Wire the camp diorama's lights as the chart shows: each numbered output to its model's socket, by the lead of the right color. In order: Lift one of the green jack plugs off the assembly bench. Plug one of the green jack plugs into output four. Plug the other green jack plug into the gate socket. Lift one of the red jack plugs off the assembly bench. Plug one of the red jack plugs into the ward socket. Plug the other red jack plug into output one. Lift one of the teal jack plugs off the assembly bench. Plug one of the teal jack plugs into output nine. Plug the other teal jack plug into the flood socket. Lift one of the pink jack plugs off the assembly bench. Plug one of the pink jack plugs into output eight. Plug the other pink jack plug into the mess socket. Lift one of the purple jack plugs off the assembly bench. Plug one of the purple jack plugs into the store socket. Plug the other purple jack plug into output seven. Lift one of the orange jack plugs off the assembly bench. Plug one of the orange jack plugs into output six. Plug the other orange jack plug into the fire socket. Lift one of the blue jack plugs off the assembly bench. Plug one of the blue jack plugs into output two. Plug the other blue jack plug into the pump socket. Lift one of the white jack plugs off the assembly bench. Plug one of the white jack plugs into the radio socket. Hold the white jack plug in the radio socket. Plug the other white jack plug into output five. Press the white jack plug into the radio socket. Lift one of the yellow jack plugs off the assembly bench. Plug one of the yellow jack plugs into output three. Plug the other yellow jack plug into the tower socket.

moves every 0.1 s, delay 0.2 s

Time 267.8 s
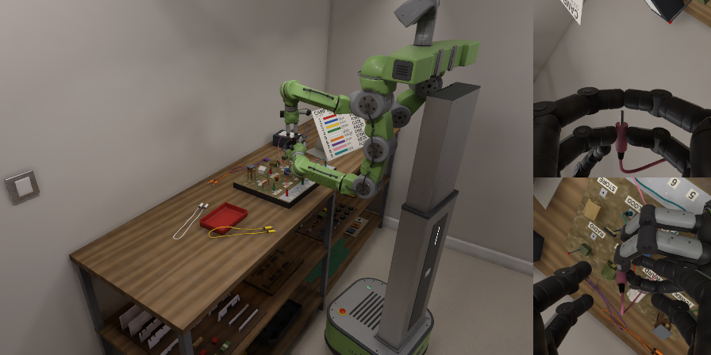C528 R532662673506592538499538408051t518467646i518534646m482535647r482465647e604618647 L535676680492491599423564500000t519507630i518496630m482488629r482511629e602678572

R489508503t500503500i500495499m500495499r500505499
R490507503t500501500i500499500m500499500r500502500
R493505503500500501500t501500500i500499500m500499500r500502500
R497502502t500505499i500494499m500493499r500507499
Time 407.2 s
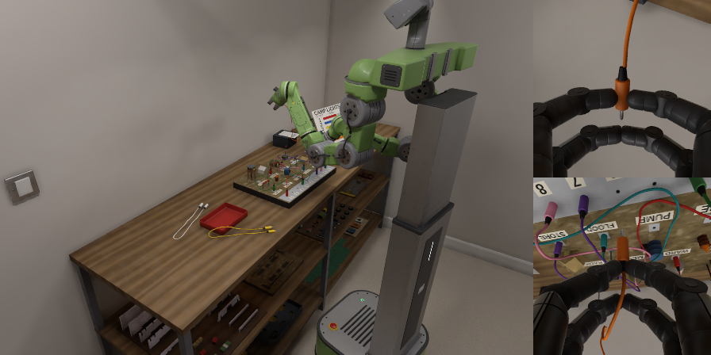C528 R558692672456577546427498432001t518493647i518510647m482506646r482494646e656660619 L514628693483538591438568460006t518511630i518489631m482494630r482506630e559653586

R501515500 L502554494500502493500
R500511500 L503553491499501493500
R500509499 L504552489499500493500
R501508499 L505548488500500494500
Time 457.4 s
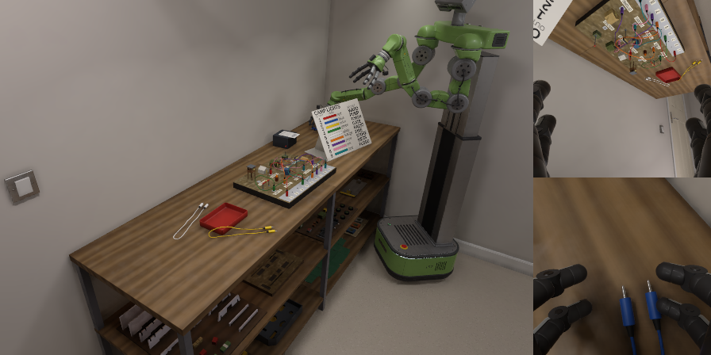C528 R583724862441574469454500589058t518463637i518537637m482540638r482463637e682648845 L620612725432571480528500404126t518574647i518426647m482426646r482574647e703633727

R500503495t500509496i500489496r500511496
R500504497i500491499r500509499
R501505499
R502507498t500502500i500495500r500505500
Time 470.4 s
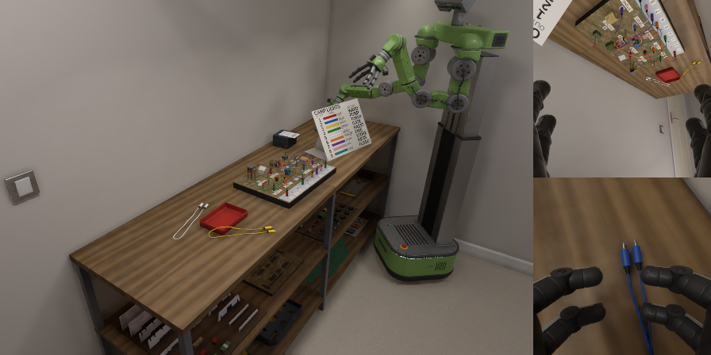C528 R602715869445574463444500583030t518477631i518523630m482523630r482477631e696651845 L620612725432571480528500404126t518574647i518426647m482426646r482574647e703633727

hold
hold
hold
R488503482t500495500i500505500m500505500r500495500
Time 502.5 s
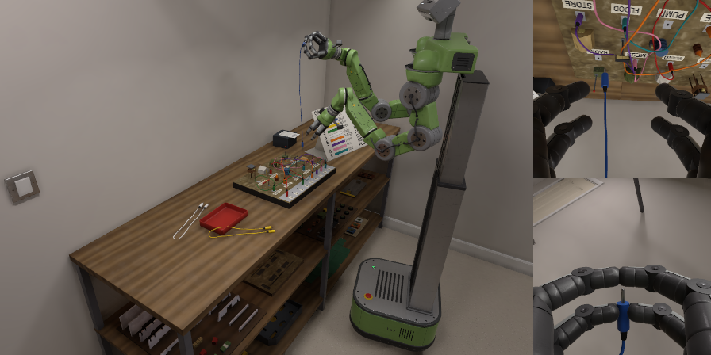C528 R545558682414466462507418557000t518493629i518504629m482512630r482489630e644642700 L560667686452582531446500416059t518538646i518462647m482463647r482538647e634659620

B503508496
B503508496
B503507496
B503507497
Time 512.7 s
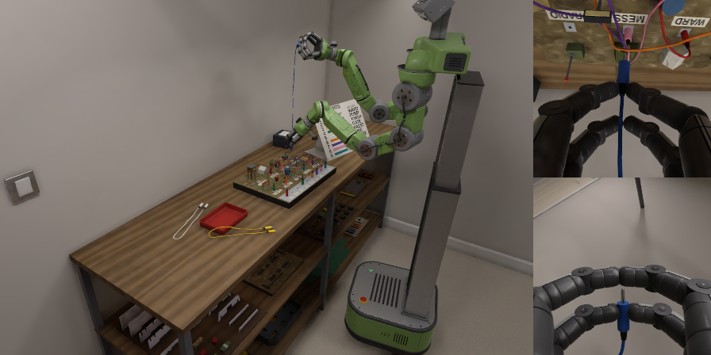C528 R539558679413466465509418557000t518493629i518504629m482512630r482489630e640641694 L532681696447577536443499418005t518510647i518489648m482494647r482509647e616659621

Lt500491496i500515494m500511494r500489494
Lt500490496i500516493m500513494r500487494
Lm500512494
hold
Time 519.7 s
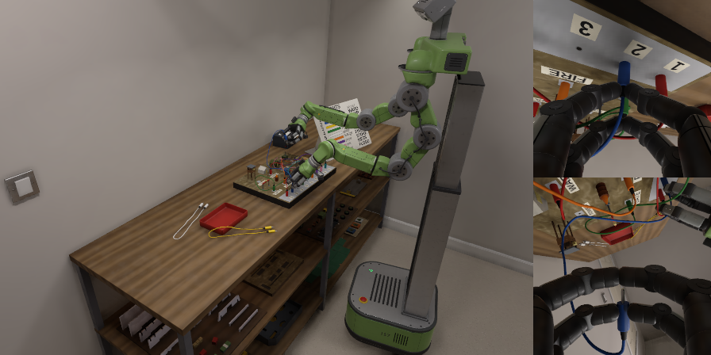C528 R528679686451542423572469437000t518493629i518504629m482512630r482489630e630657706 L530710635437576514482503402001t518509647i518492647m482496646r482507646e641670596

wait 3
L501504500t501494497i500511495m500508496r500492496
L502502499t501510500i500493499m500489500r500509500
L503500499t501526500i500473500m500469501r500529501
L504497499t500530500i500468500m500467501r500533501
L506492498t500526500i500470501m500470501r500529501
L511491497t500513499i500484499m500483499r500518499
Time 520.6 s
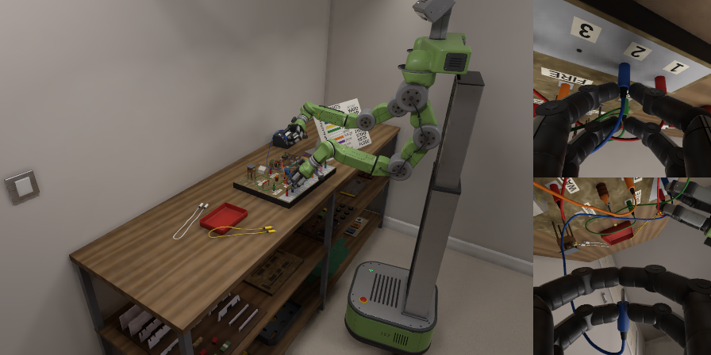C528 R528679686451542423571469437000t518493629i518504629m482512630r482489630e630657706 L530711634437577514482503402016t518518647i518486646m482487646r482514646e641670596

L515491497t500505500i500493500r500512499
L517490496r500508499
L517488496m500499500r500504499
L516486496r500498500
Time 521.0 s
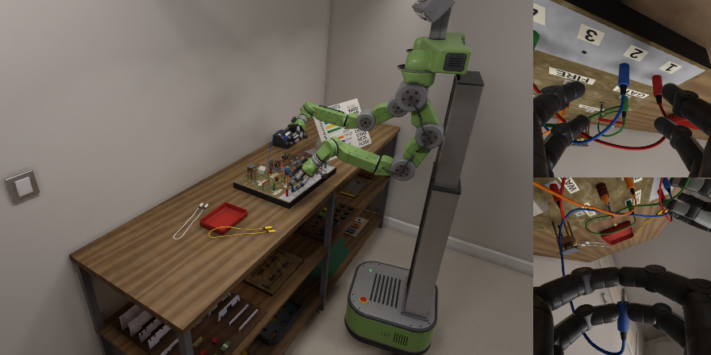C528 R528679685451542423572469437000t518493629i518504629m482512630r482489630e630657706 L534708634437576514482503402070t518543646i518458647m482458647r482543647e645669595

L514475497
L511464499499501500500r500497501
L508459503499502499500
Re499499500 L505460508499505498500e486496506
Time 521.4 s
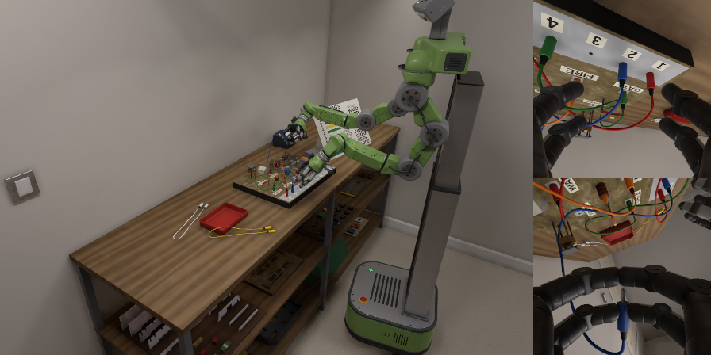C528 R528679685451542423572469437000t518493629i518504629m482512630r482489630e630657706 L541700632437576514482503402070t518543647i518457647m482457647r482545646e650667592

L498461516499511496500r500499500e474495513
L490464525501515493500e459493519
Re499498500 L482466531503513491500e449486523
L477467533504510490500
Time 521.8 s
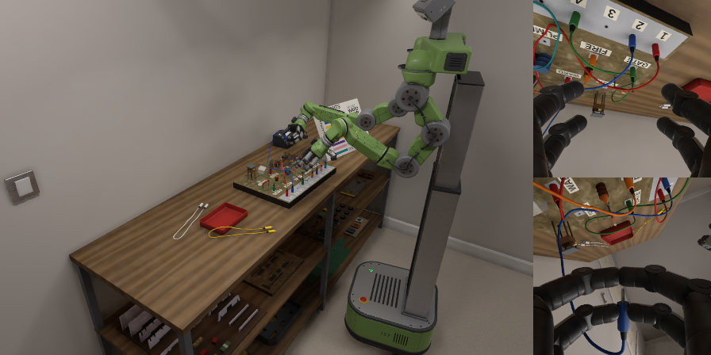C528 R528679685451542423572469437000t518493629i518504629m482512630r482489630e630656706 L543683636440578518474502404070t518543647i518457647m482457647r482544647e645665594

L475466533505506489500
L476466532506504488500
L478467533506502486500
L481470535505500484500
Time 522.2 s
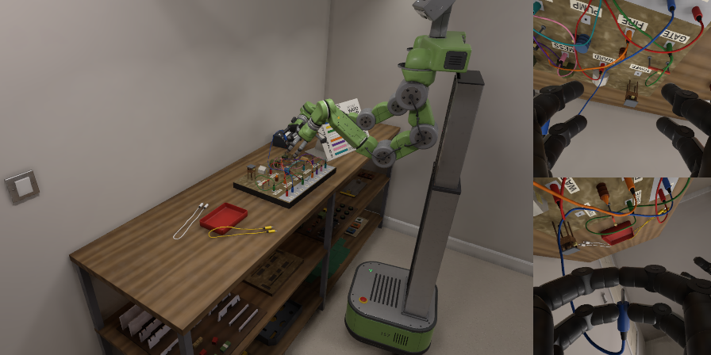C528 R528679686451542423571469437000t518493629i518504629m482512630r482489630e630656706 L533670650456584531461512409070t518543647i518457647m482457647r482543647e622657604

L486477538504499481500
L492487539504499479500
L503502539502499478500
L511514536501498479500
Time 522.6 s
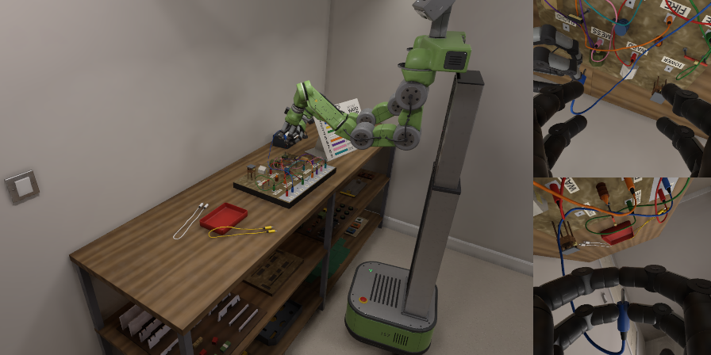C528 R528679685451542424571469437000t518493629i518504629m482512630r482489630e630656706 L525658665477590537465528411070t518543647i518457647m482457647r482543647e601640614

L511513522501499487500
hold
L503501499
hold
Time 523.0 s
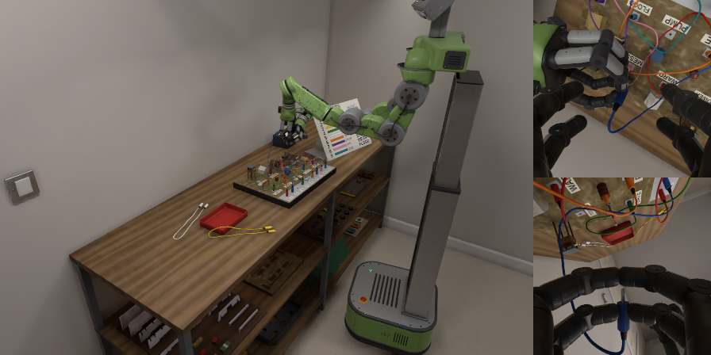C528 R528679686451542423571469437000t518493629i518504629m482512630r482489630e630656706 L527660679501592539475538411070t518543647i518457647m482457647r482543647e592629622

hold
hold
L500501500
L500501500
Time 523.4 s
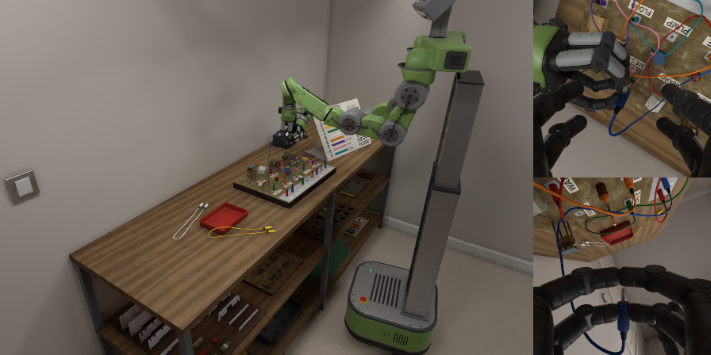C528 R528679685451542423572469437000t518493629i518504629m482512630r482489630e630656706 L528661680502592539476539411070t518543647i518457647m482457647r482543647e592629621

hold
L501499499
hold
hold
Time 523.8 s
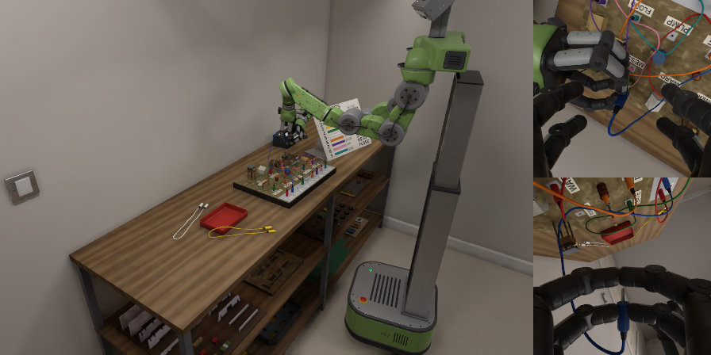C528 R528679686451542423571469437000t518493629i518504629m482512630r482489630e630656706 L528661680502592539476539411070t518543647i518457647m482457647r482543647e592630621

hold
L501500503494503503500t500494500i500505500m500506500r500494500
L501500506489505506500t500489500i500511500m500511500r500489500
L502500508487507508500t500488500i500512500m500512500r500488500
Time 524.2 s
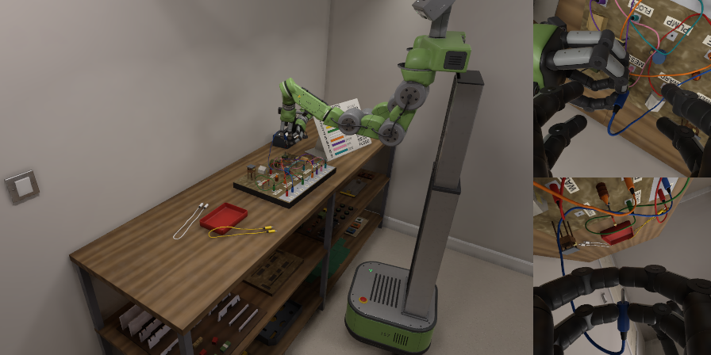C528 R528679685451542423572469437000t518493629i518504629m482512630r482489630e630656706 L528661680502592539476539411070t518543647i518457647m482457647r482543647e592630621

L502500508487507508500t500488500i500512500m500512500r500488500
L502500507487507508500t500488500i500512500m500512500r500488500
L501500506488506508500t500498499i500503499m500503499r500497499
L497502506492504506500t500494499i500509498m500509498r500491498
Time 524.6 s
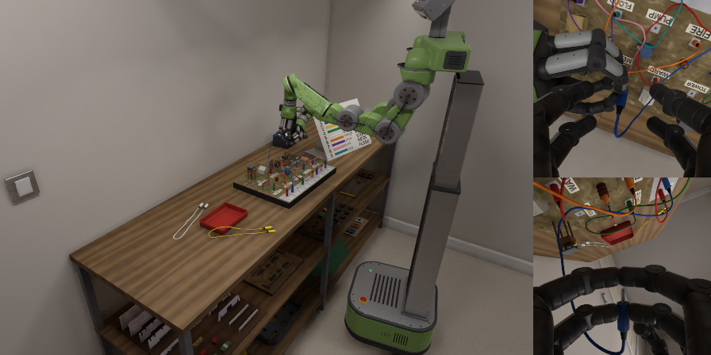C528 R528679686451542423571469437000t518493629i518504629m482512630r482489630e630656706 L527662682496597523464520409047t518531647i518468647m482469647r482532647e591627628

L492504506496502503500t500496500i500504500m500504500r500496500
L489505506t500498500i500503500m500503500r500497500
L489506505t500495499i500507499m500507499r500493499
L490506504t500500501i500501500m500500501r500500501
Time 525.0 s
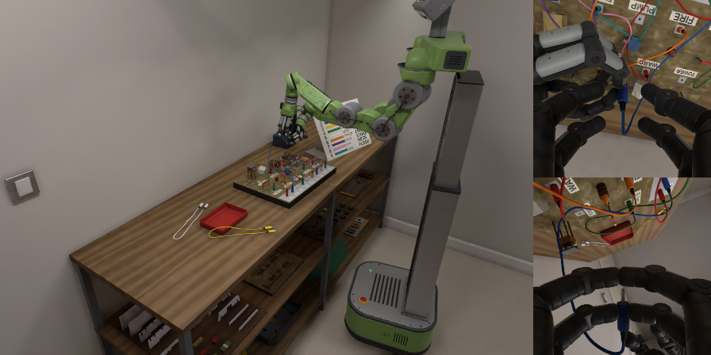C528 R528679686451542423572469437000t518493629i518504629m482512630r482489630e630656706 L525663685489599511457505410030t518523646i518477646m482478646r482523646e591626634

L492504504t500496499i500505499m500504499r500496499
L496501502500500501500t500501501i500498501m500498501r500502501
hold
Li500498501
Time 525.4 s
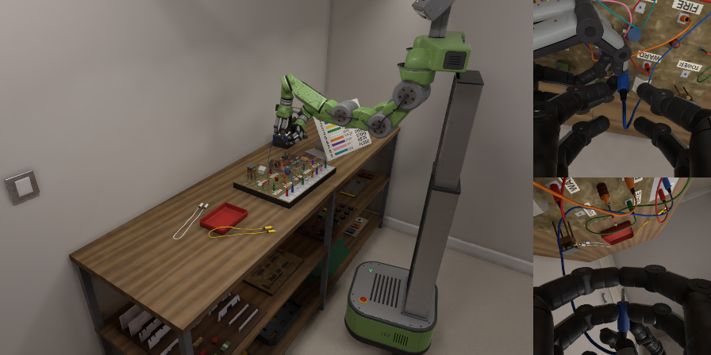C528 R528679686451542423571469437000t518493629i518504629m482512630r482489630e630656706 L520666688489599510457505410024t518520646i518480646m482480646r482520646e587625636

hold
hold
hold
hold
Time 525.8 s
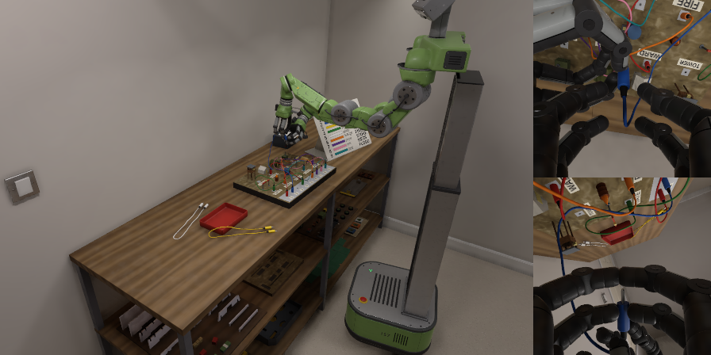C528 R528679686451542423572469437000t518493629i518504629m482512630r482489630e631656706 L520666688489599510457504410026t518521647i518479647m482479646r482521646e587625636

L502498498
hold
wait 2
L500500500
L499501501
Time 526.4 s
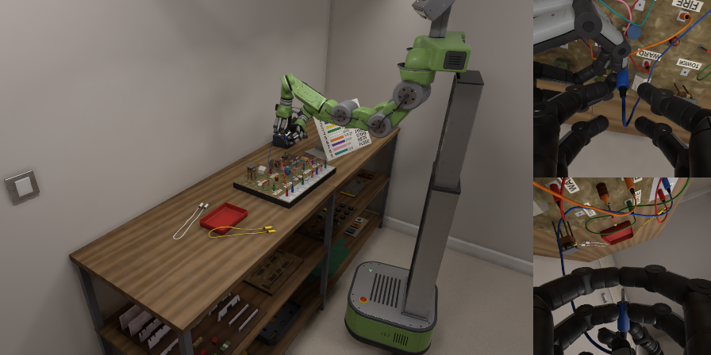C528 R528679686451542423572469437000t518493629i518504629m482512630r482489630e630656706 L520666687489599510457504410026t518521647i518479647m482479646r482521646e587625636

hold
hold
hold
hold
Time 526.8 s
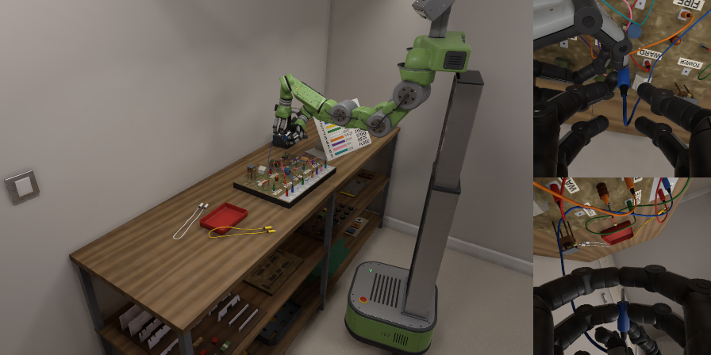C528 R528679686451542423572469437000t518493629i518504629m482512630r482489630e630656706 L519666688489599510457504410026t518521647i518479647m482479646r482521646e587625637

hold
Lt500495500i500505500m500505500r500495500
L501499499
Lt500494500i500505500r500495500
Lt500495500i500505500m500505500r500495500
Lt500495500i500505500m500505500r500495500
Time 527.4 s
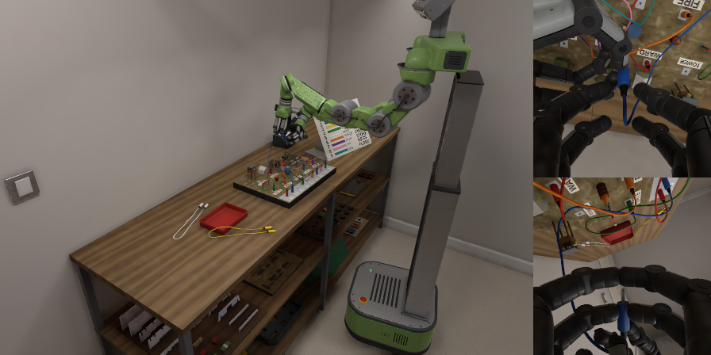C528 R528679686451542423572469437000t518493629i518504629m482512630r482489630e630656706 L519666688489599510457504410018t518517647i518483647m482483646r482517647e587625636

Lt500495500i500505500m500505500r500495500
Lt500495500i500505500m500505500r500495500
Lt500499500i500505500m500505500r500495500
Li500505500m500505500r500495500
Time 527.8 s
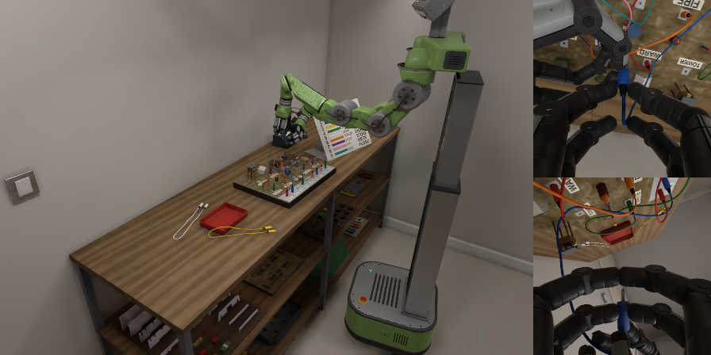C528 R528679686451542423572469437000t518493629i518504629m482512630r482489630e630656706 L519666688489599510457504410007t518511647i518488647m482488647r482512647e587625636

Li500501499m500505500r500495500
Lm500505500r500494500
Li500499499m500506499r500493499
Lm500508499r500492499
Lt500497499i500503499m500506497r500494497
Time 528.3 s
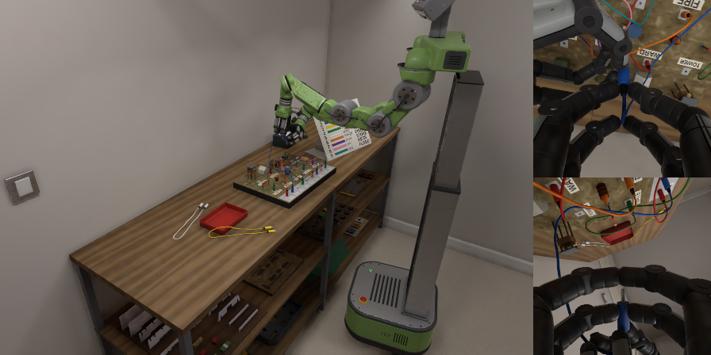C528 R528679686451542423572469437000t518493629i518504629m482512630r482489630e630656706 L519666688489599510457504410006t518512647i518490647m482491648r482509648e587625636

Lt500493497i500509497m500512494r500488494
Lt500494498i500508498m500511495r500489495
hold
Li500506498
Rt500504498i500493496m500492496r500509496 Lr500489495
Rt500492503i500508504m500504503r500496503 Lt500494498i500507497m500511495
Rt500477508i500527509m500520508r500479508 Lr500488495
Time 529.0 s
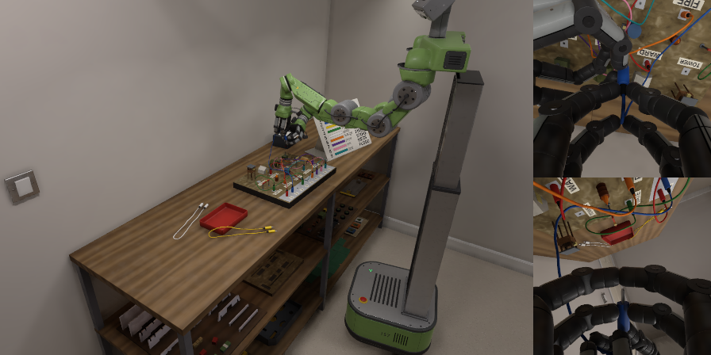C528 R528679686451542423572469437000t518493629i518504629m482512630r482489630e630656706 L519666688489599510457504410003t518510647i518491647m482492648r482508648e587625636

Rt500477508i500534508m500526508r500473508 Lm500512495
R501499500t500477506i500528506
Rm500512502
hold
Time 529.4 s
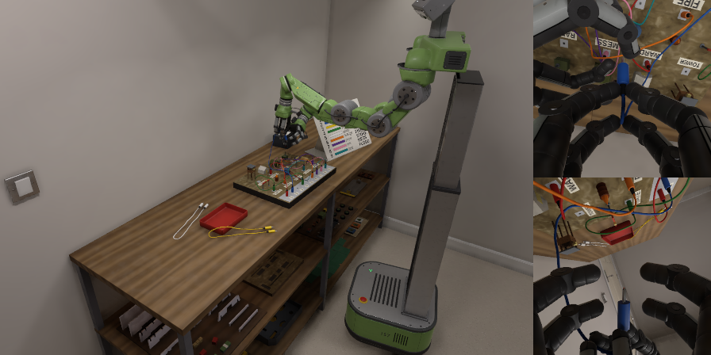C528 R528679686451542423572469437041t518472637i518529638m482530638r482470638e630656706 L520666688489599510457504410003t518510647i518491647m482492648r482508648e587625636

R502499500t500498500
R503497502
R505495505
R507493508
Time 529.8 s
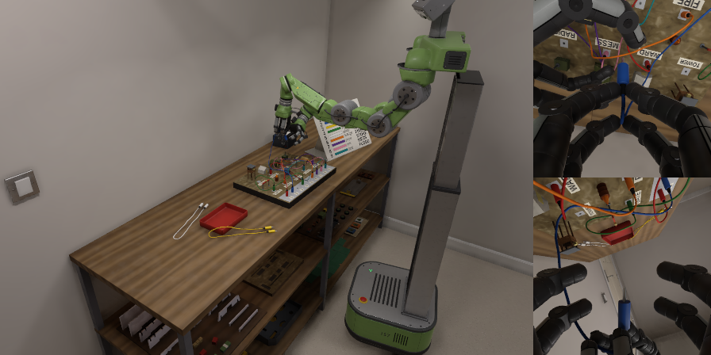C528 R528679686451542423572469437060t518462639i518538639m482538639r482463638e630656706 L519666688489599510457504410003t518510647i518491647m482492648r482508648e587625636

R507492509
R510490514
R515487521
R520487526501502499500 L501505495503502504500
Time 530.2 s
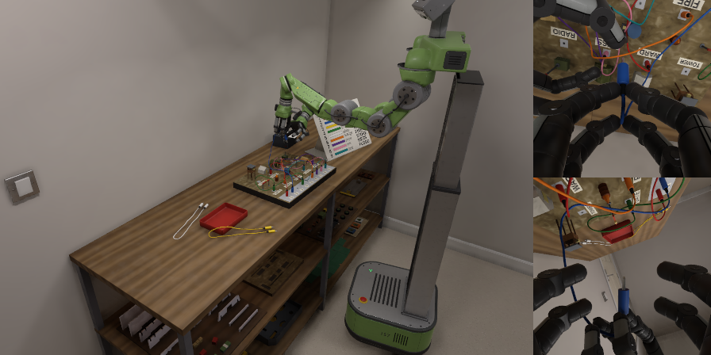C528 R530676690451542423571469437060t518462639i518538639m482538639r482463638e632656707 L520666688489599510457504410003t518510647i518491647m482492648r482508648e587625636

R526492526503506497500 L502516488507505510500
R530498521505511495500 L511523482508508514500t500494497i500508496r500487494e530553473
R531502513507516492500e515510496 L525522478506512515500t500493497i500509496m500513494e539555470
R529504504508519490500 L532524478504513512500m500514494r500486494
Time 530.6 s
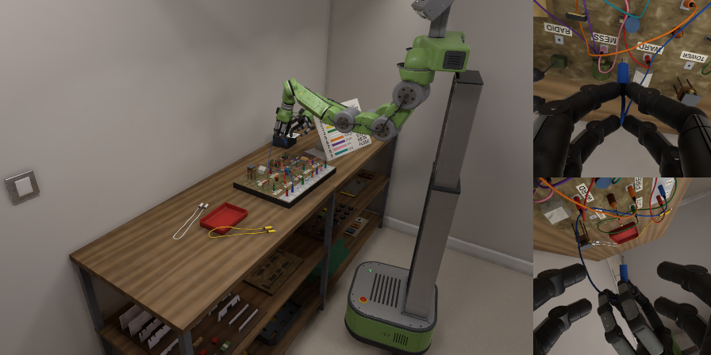C528 R539672702447546428566469432060t518462639i518538639m482538639r482463638e637658710 L520671685480597517452506412003t518510647i518491647m482492648r482508648e590632633

R527503498507521490500 L531530482503513509500t500492496i500511495m500515493r500485493
R524503495506521490500 L524538486502512507500t500491496i500512495m500517492r500483492
R521501494506521490500 L517543489502510506500i500513495
R520499494506521491500 L510544492501506504500
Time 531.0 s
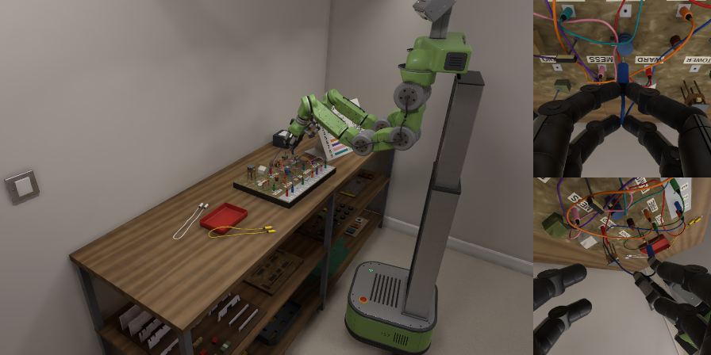C528 R551674704437560451539470413060t518462639i518538639m482538639r482463638e652664702 L532682678468591528436501423002t518509647i518491646m482492648r482508648e608653620

R520498495507521492500 L505541496t500491496i500513494m500518492r500482492
R521498499509520493500 L502533498t500490496
R524498503511519493500 L502522500
R529499510513517492500 L502512500t500492497i500511495m500516493r500484493
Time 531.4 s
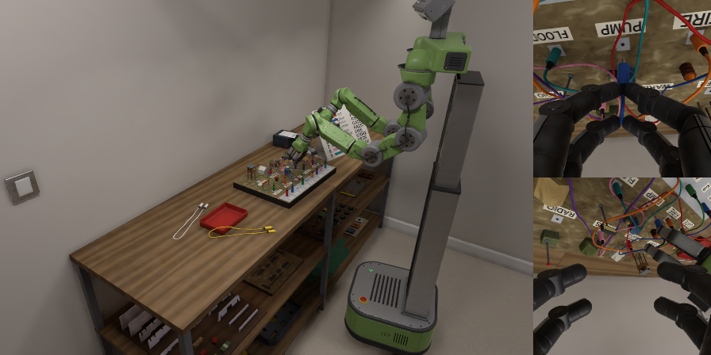C528 R560674703435572478506476403060t518462639i518538639m482538639r482463638e663666694 L535701675467589531430499428002t518509647i518491646m482492648r482508648e617662612

R534501519515515491500 Lt500495498i500507497m500512495r500488495
R529502519513511492500 Li500506498m500511496r500489496
R515501509507505495500 L500499500t500495498
Lr500489495
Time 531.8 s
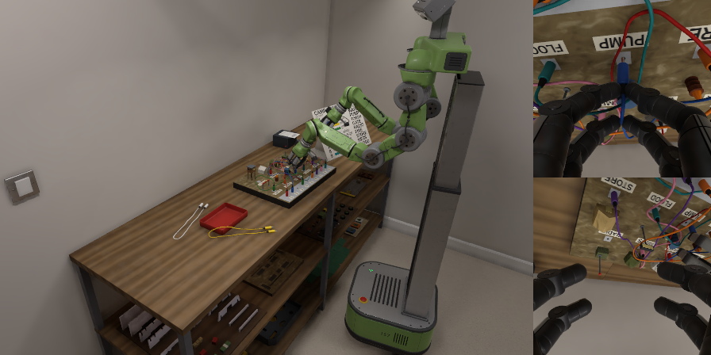C528 R572674709441580509480496402060t518462639i518538639m482538639r482463638e671666689 L536705675466589531431499428002t518509647i518491647m482492648r482508648e619664612

Li500507497
R500500500
L502499499502499501500
R502499499 L502499498505497502500
